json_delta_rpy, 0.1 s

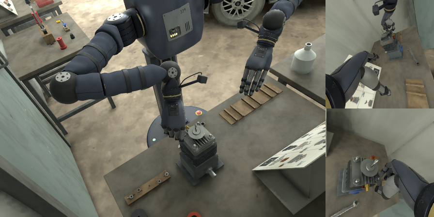R 452 -238 203, 0 0 -100, 84 -54 0, 3, tips 17 34 106, 18 60 108, 6 45 71, -10 41 64, -22 40 58. L 440 74 248, 4 -18 -98, -47 87 -18, 96, tips 15 14 122, 21 -109 123, 4 -109 124, -13 -109 121, -28 -107 100. Base. Camera 896 -456 894, -63 25 -74, 52 84 -16

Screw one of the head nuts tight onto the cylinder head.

{"right": {"grip": 0.07, "thumb": {"thumb_x": -4.8, "thumb_y": 0.2, "thumb_z": -0.1}, "index": {"index_x": 3.2, "index_y": -0.6, "index_z": 0.1}}}
